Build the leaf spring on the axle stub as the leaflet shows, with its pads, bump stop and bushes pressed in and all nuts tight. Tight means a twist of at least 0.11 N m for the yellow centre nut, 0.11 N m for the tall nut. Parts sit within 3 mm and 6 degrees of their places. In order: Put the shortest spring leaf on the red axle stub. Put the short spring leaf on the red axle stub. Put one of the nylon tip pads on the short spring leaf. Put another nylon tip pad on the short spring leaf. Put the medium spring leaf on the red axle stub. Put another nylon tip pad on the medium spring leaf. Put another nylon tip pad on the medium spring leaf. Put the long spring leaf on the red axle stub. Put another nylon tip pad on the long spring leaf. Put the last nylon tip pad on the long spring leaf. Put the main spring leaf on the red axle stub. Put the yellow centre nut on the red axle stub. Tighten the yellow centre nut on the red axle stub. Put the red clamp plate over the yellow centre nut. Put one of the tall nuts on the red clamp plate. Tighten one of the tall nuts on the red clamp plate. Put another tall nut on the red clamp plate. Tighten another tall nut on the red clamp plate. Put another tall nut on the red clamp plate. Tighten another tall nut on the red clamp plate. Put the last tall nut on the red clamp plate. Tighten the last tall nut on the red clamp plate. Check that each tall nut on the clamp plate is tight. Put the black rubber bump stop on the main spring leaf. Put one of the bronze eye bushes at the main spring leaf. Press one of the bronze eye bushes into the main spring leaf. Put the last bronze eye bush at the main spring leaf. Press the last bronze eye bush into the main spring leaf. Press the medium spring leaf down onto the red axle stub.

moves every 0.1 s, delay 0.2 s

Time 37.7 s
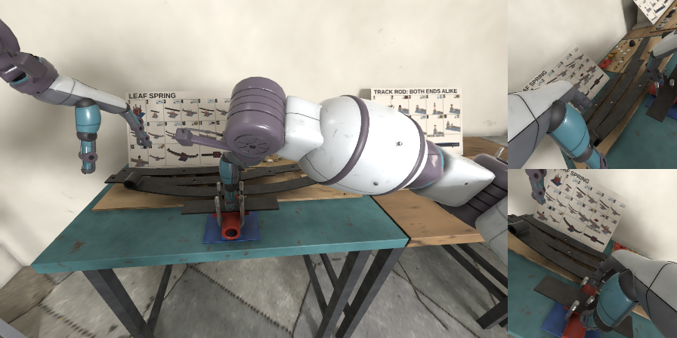C531 R482571345487599499493500600051t521522653i530594654m506594655e601552318 L418548352500600500465500406119t521514652i530370654m506370654e337547257 E496531

R518483522500498497500e512487495
R524493529500498498500
R528500534500497498500
R528502536501497498500
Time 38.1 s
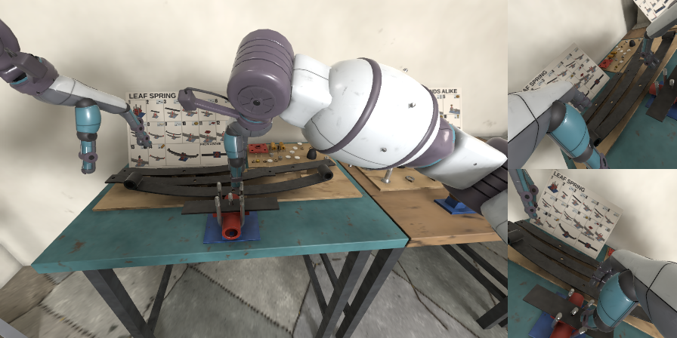C531 R486560350491600499491500600051t521522653i530594654m506594655e603545318 L418548352500600500465500406119t521514652i530370654m506370654e337547257 E496531

R528501536501498498500e519500489
R529500536501498498500
R529499536501497498500
R529501537501497498500
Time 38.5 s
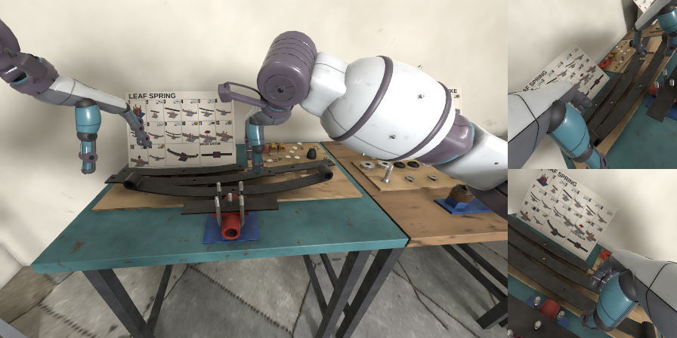C531 R498560365494600499487500599051t521522653i530594654m506594655e611545313 L418548352500600500465500406119t521514652i530370654m506370654e337547257 E496531

R529500538501498499500
R530500538501498499500e511498493
R529500536501497498500
R527502535501497498500
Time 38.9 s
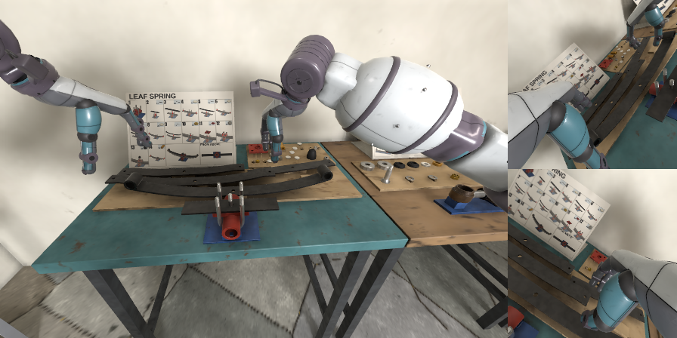C531 R510560380497600499483501599051t521522653i530594654m506594655e616546310 L418548352500600500465500406119t521514652i530370654m506370654e337548257 E496531

R525507535501498498500
R524512534501498499500
R521518530501498500500
R519523524501498500500e505508496
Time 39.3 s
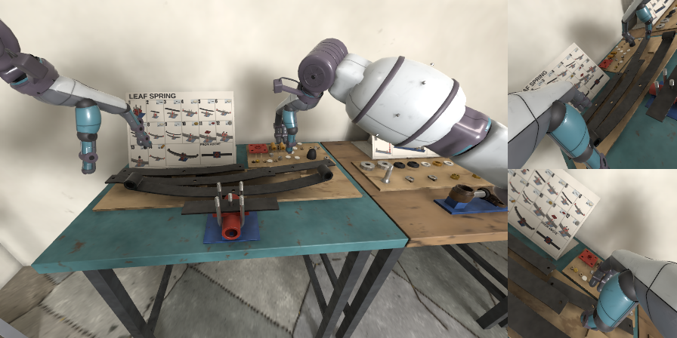C531 R522561396500600499479501598051t521522653i530594654m506594655e618546309 L418548352500600500465500406119t521514652i530370654m506370654e337547257 E496531

R514526516
R509525510
R504523504
R502521501
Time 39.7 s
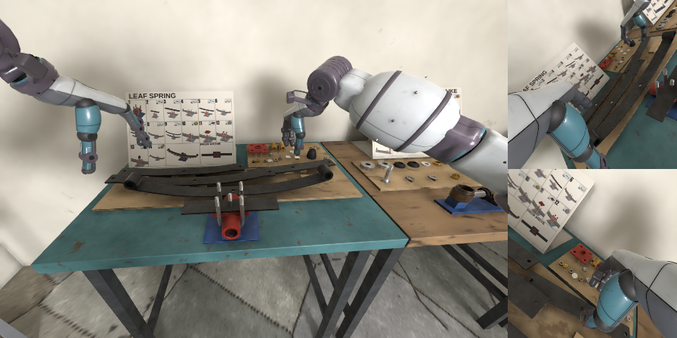C531 R530570406500600499476501597051t521522653i530594654m506594655e619549308 L418548352500600500465500406119t521514652i530370654m506370654e337547257 E496531

R501517500
R501512500
R500506500
R500502500
